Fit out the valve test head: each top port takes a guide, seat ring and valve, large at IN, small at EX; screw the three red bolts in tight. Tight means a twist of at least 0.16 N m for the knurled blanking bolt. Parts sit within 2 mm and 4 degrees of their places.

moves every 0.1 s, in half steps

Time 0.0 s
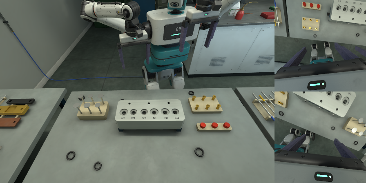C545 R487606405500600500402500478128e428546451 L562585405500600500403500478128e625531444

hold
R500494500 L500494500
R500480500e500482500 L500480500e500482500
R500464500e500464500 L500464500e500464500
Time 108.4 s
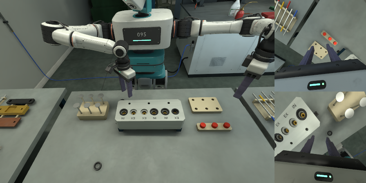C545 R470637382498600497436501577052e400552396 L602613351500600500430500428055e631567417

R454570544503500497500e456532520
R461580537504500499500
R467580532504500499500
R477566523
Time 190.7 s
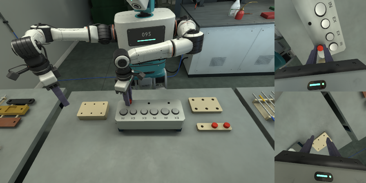C545 R402613352500600500436500577055e371560419 L476636363500600500461500408025e549566382

L504498499500608500500
L504498499500610500500
L504498499500610500500
L504498499500610500500
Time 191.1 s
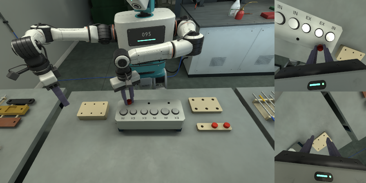C545 R402613352500600500436500577055e371560419 L476636363500600500406500466025e549568382

L503498497500610500500
L503498497500610500500
L503498497500610500500
L503498497500610500500
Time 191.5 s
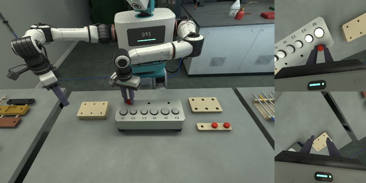C545 R402613352500600500436500577055e371560419 L476636363500600500412500547025e549569382

L501498499500608500500
L501498499500608500500
L501498499500594500500
L501498499500552500500
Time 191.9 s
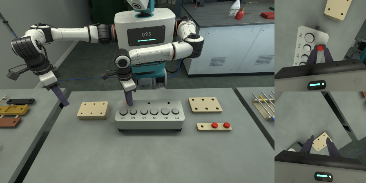C545 R402613352500600500436500577055e371560419 L476636363500600500465500594025e549570381

hold
hold
L500498500500500500510
hold
hold
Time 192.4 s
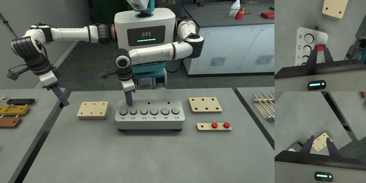C545 R402613352500600500436500577055e371560419 L476636363500600500467500594026e549570381

hold
L500500500500496500500
L500500500500462500500
L500500500500418500500
